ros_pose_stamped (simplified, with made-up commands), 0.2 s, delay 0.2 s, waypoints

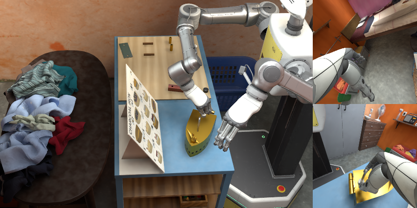R 435 166 129, -27 -20 -94, -55 84 -1, 20, tips 14 26 134, 16 76 135, 7 47 79, -11 43 71. L 460 603 467, 0 0 -100, -77 -64 0, 104, tips 9 10 133, 25 -112 135, 7 -113 135, -11 -113 131. Base. Camera 797 1433 1446, -8 -70 -71, -100 8 3
right_pose: {position: {x: 0.4353, y: 0.1657, z: 0.1286}, orientation: {x: 0.281, y: -0.945, z: 0.056, w: 0.161}}
right_gripper: {position: 0.0198}
right_thumb: {thumb_x: 0.0145, thumb_y: 0.0256, thumb_z: 0.1339}
right_index: {index_x: 0.0160, index_y: 0.0763, index_z: 0.1352}
right_middle: {middle_x: 0.0068, middle_y: 0.0468, middle_z: 0.0795}
right_ring: {ring_x: -0.0110, ring_y: 0.0434, ring_z: 0.0708}
left_pose: {position: {x: 0.4602, y: 0.6028, z: 0.4667}, orientation: {x: 0.905, y: -0.425, z: -0.002, w: 0.001}}
left_gripper: {position: 0.1037}
left_thumb: {thumb_x: 0.0088, thumb_y: 0.0099, thumb_z: 0.1331}
left_index: {index_x: 0.0249, index_y: -0.1125, index_z: 0.1348}
left_middle: {middle_x: 0.0065, middle_y: -0.1126, middle_z: 0.1353}
left_ring: {ring_x: -0.0113, ring_y: -0.1132, ring_z: 0.1313}
base: {forward: 0.0000, left: 0.0000, turn_left: 0.000}

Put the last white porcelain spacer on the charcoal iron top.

right_pose: {position: {x: 0.4347, y: 0.1633, z: 0.1890}, orientation: {x: 0.281, y: -0.944, z: 0.055, w: 0.166}}
right_gripper: {position: 0.0200}
right_thumb: {thumb_x: 0.0143, thumb_y: 0.0258, thumb_z: 0.1339}
right_index: {index_x: 0.0160, index_y: 0.0764, index_z: 0.1349}
right_middle: {middle_x: 0.0070, middle_y: 0.0475, middle_z: 0.0802}
right_ring: {ring_x: -0.0110, ring_y: 0.0441, ring_z: 0.0698}
left_pose: {position: {x: 0.4601, y: 0.6031, z: 0.4667}, orientation: {x: 0.904, y: -0.427, z: -0.002, w: 0.000}}
base: {forward: 0.0000, left: -0.0001, turn_left: 0.000}
